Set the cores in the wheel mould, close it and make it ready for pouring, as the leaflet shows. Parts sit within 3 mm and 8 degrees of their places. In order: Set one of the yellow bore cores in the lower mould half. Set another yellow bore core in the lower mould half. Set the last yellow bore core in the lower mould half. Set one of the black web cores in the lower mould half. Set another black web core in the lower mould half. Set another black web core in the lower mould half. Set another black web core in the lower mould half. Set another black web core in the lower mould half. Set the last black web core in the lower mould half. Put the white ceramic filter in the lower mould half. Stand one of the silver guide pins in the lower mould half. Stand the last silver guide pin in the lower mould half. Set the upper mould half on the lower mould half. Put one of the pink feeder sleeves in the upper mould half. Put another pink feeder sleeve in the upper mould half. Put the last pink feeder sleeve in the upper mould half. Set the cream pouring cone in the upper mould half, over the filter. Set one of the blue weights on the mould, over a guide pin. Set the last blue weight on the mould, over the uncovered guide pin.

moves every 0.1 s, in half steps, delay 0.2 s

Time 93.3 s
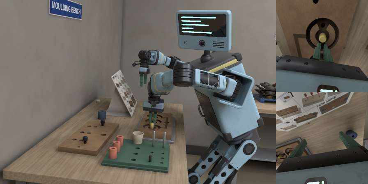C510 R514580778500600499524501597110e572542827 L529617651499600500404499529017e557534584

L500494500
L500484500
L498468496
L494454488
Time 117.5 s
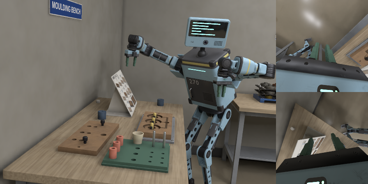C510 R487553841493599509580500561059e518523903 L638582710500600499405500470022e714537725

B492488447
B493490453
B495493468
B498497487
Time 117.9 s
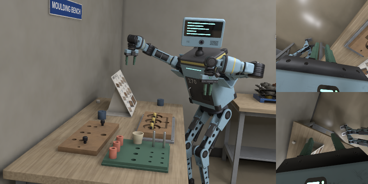C510 R485553871495599510587500548059e524523925 L616581719500600499401500484022e696537722

B500497499
R500500497 B501493502
B501487501
B501481500
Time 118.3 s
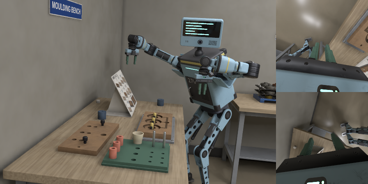C510 R486553879495599510589500545059e528523935 L610582722500600499401500487022e687537723

B500476499
B500472499
B501469500
B501466500
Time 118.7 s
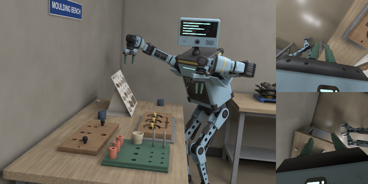C510 R481553886495599510589500545059e524523941 L605582730500600499401500487022e683537729

B501465500
B501464500
B502463500
B501464500
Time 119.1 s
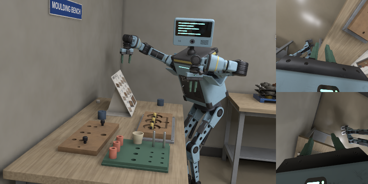C510 R473553899495599510589500545059e516523953 L597581742500600499401500487022e675537741

B501465500
B501468500
B501471500
B501475500
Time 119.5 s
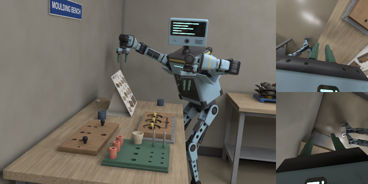C510 R464553912495599510589500545059e507523966 L589581755500600499401500487022e667537754

B501479500
B501483500
B500488500
B500494500
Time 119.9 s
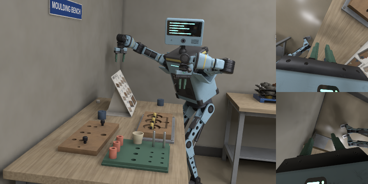C510 R457553921495599510589500545059e500523977 L582581764500600499401500487022e659537764

B500498503
B501497512
B503493524
B505489537
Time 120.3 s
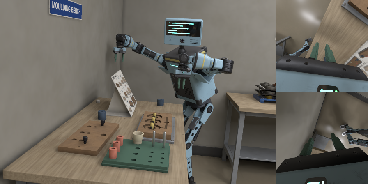C510 R457553921495599510589500546059e499523978 L582581765500600499401500487022e659537766

B507486549
B508483559
B509481567
B510480572
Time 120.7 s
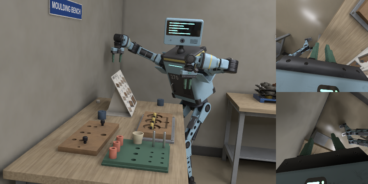C510 R451553904494599509583500556059e488523968 L595581765500600499403500475022e669537773

B511479575
B511479576
B510479575
B510481570
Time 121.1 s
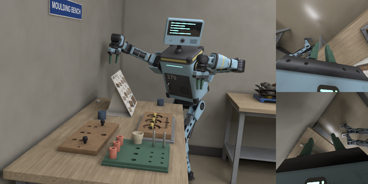C510 R448553868492599508566499575059e466523936 L621581768500600499412500452022e693537797

B509482564
B507485555
B506487546
B505490534
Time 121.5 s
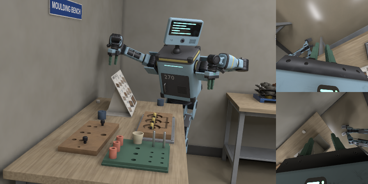C510 R450553842491599506552499585059e458523915 L639581775500600499422500437022e703537813

B503494522
B501498509
hold
hold
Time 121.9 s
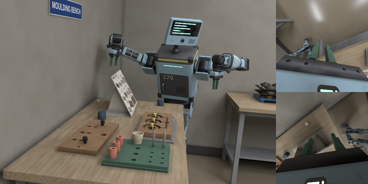C510 R453553829490599506544499590059e454523900 L647581779501600499428500430022e709537825

hold
hold
hold
hold
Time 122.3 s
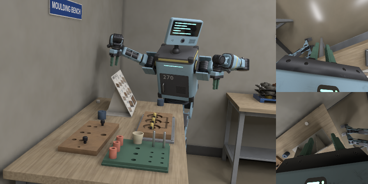C510 R454553830490599505544500590059e454523900 L648581779501600500428500430022e709537825

R497500498500496500500
R490500493500490500500
R484500485500482500500
R477500480500476500500
R471500475500468500500
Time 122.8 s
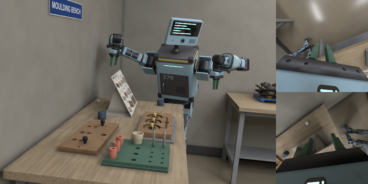C510 R453553829490599505541500591059e454523899 L648581779501600500428500430022e709537825

R469500471498464499500
R468502470498464499500
R466502472500464500500
R468500470500462500500
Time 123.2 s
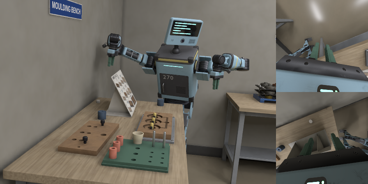C510 R447553824489599502520500598059e455524895 L648581779501600500428500430022e709537825

R468500470500462500500
R468500470500464500500
R466500472500464500500
R468502470498462499500
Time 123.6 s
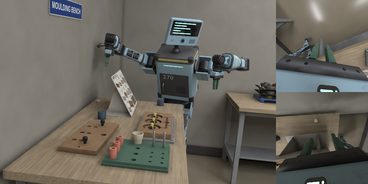C510 R440553817489599500492500600059e457524890 L648581779501600499428500430022e709537825

R468506470498462499500
R468518473500464500500
R469538474500466500500
R476564479500472500500
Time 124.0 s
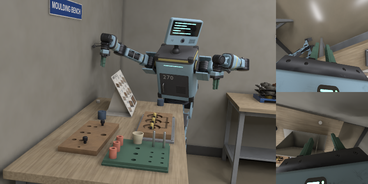C510 R433554811491600496465500594059e461524882 L648581779501600499428500430022e709537825

R482584484500480500500
R489598491499488502500
R495606496
R499610502
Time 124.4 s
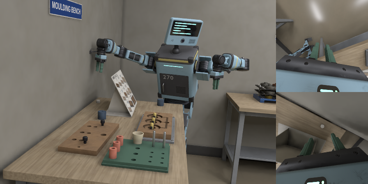C510 R427566806492600495446500584059e462531878 L648581779501600500428500430022e709537825

R502610501e482542514
R502610501
R502608501
R500598500
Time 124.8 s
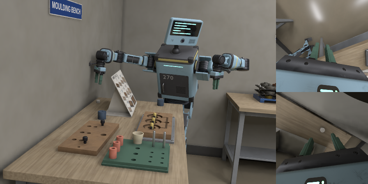C510 R427590806491599494445500583059e457541881 L647581779501600500428500430022e709537825

R500586500
R502562501
R502538501
R499514502
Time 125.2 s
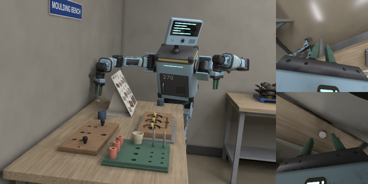C510 R427611806491599494445500583059e456550882 L647581779501600500428500430022e709537825

R499504502
R500500500
hold
hold
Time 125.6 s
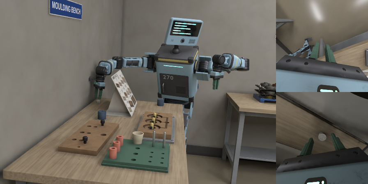C510 R427616806491599494445500583059e456553882 L648581779501600500428500430022e709537825

R502512501
R502522501
R500528503
R502524501
R502516501
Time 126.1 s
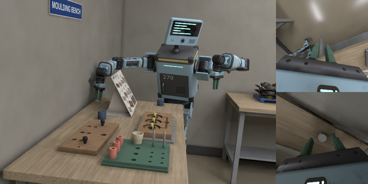C510 R427619806491599494445500583059e456554882 L648581779501600500428500430022e709537825

hold
hold
R500500500500500500460
R498500499500500500460
R498500499500500500460
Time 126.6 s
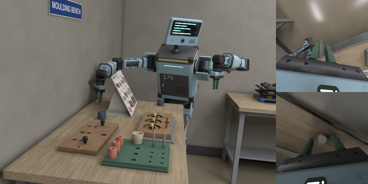C510 R427622806491599494445500583059e456555882 L648581779501600500428500430022e709537825

R500500500500500500460
hold
hold
hold
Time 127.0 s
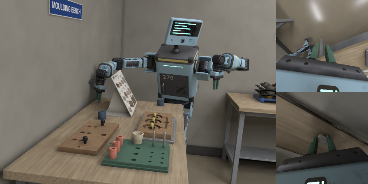C510 R427622806491599494445500583028e456555882 L648581779501600500428500430022e709537825

hold
R500486500
R500470500
R500444500
R500424500
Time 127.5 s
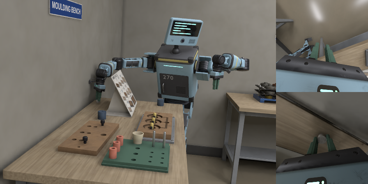C510 R427620806491599494445500583028e456555882 L647581779501600500428500430022e709537825

R498402499
R500392497
R501388498e508446493
R500390500e511446489
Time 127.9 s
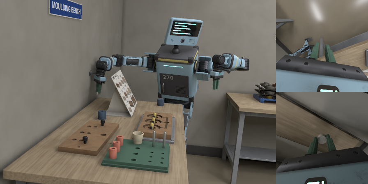C510 R427602806491599494445500583028e456548883 L648581779501600500428500430022e709537825

R498388499e517450485
R501390498e522452481
R509390504e520448487
R519394512
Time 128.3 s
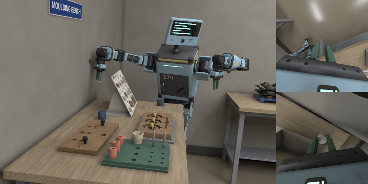C510 R427578806491599494445500583028e458537881 L648581779501600499428500430022e709537825

R539404525500502500500
R560426536
R576450548501502498500
R587472557501504498500
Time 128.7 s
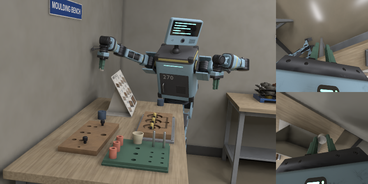C510 R434557810491599494445500584028e460527882 L648582779501600500428500430022e709537825

R592490561
R595498560501504498500
R595500560501504498500e485498546
R595500560501504498500e490494540
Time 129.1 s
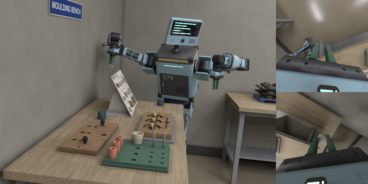C510 R452551822490599494447500585028e455524896 L648581779501600500428500430022e709537825

R597504561501504498500e492498534
R598510560501504498500e495500524
R590526557502504497500e494504521
R584544552502504497500e493508515
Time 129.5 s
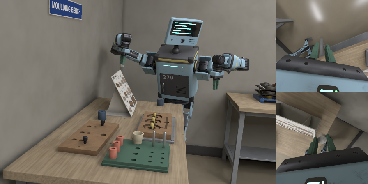C510 R473551835490599495450500586028e452524905 L648582779501600500428500430022e709537825

R561564539e491518511
R541574526501502498500e491522508
R520562513
R508538503
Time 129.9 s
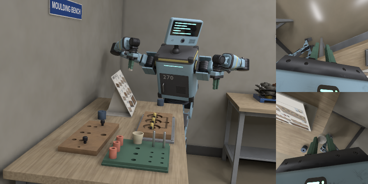C510 R488562845490599496451499587028e451525908 L648581779501600500428500430022e709537825

R502520501
hold
hold
hold
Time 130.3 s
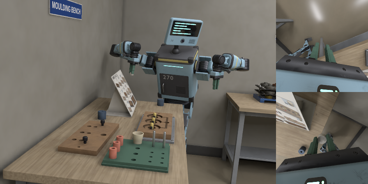C510 R489569846491600496452499588028e450529909 L648581779501600500428500430022e709537825

B499501497
B498502489
B495503478
B492504467
B489506456
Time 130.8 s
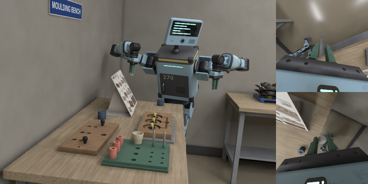C510 R489569848491600496454499589028e450529911 L645582778501600500427500432022e708537824

B488508447
B486510439
B484511432
B483511426
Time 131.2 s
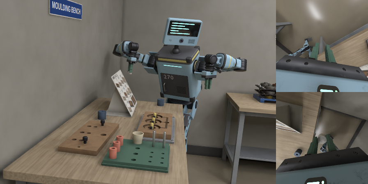C510 R485569867490600497467499594028e454529932 L630581776501600499418500443022e700537813

B483512423
R500500500 B483512422
B483512422
B483512423
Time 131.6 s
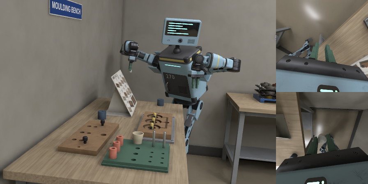C510 R484569897490600500488499599028e469529966 L606581776501600499407500463022e682537797

B483512428
B484511432
B486509440
B489507449
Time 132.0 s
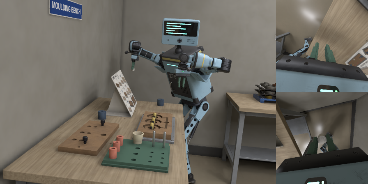C510 R490569926490600502511499599028e491529998 L581581781500600499401500484022e661537785

B491506458
B493505468
B495503480
B498501492
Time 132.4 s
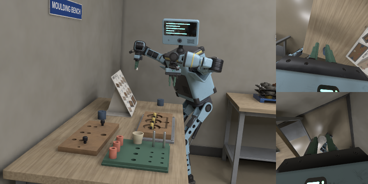C510 R498569944491600503525499597028e511529999 L566581787500600499400500499022e644537779

B500501499
B500503500
B500506500
B500508500
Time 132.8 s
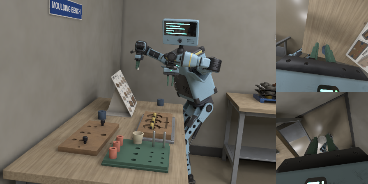C510 R499569947491600504528499596028e516529999 L564581788500600499400500501022e640537778

B500511501
B500513501
B500516501
B500518501
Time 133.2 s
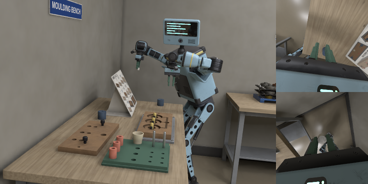C510 R501569943491600504528499596028e517529999 L566581785500600499400500501022e642537775

B499520501
B499522501
B500524501
B500526501
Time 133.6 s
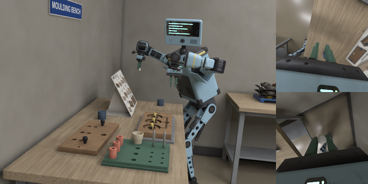C510 R504569936491600504527499596028e520529999 L570581777500600499400500501022e645537768

B500528501
B500530502
B500531502
B500532502
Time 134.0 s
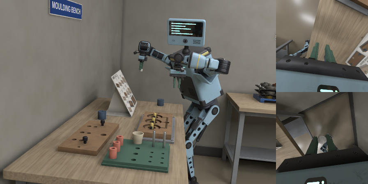C510 R509569925491600504527499596028e524529999 L575581766500600499400500501022e650537758

B500534502
B500536502
B500537502
B500538502
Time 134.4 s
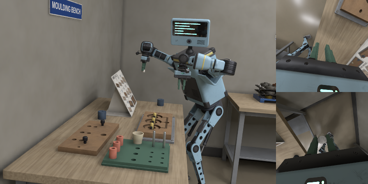C510 R514569911491600503526499596028e529529986 L582581753500600499400500500022e657537745

B500539502
B500539502
B500539502
B500540502
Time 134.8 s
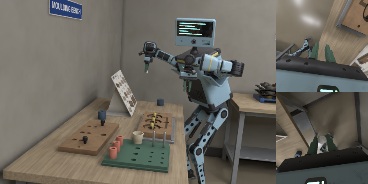C510 R521569895491600503526499597028e535529970 L589581738500600499400500499022e665537730

B500541502
B499541502
B499540502
B500540502
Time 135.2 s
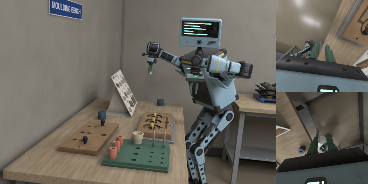C510 R529569878491600503525499597028e542529954 L598581721500600499400500499022e673537715

B500540503
B500539503
B500538502
B500537502
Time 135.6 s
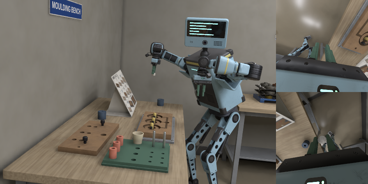C510 R536569862491600503525499597028e549529937 L606581705500600499400500498022e682537699

B500537502
B500536502
B500535502
B500533502
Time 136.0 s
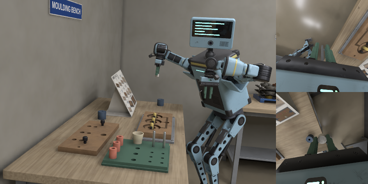C510 R543569847491600503524499597028e556529922 L614581691500600499400500497022e690537685

B500531501
B500529501
B500528502
B500526502
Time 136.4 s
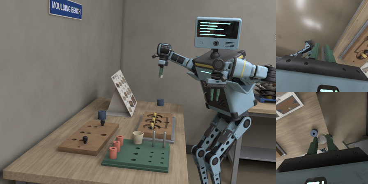C510 R549569833491600503524499597028e562529908 L621581678500600499400500497022e697537672

B499524501
B499522501
B500520501
B500518501
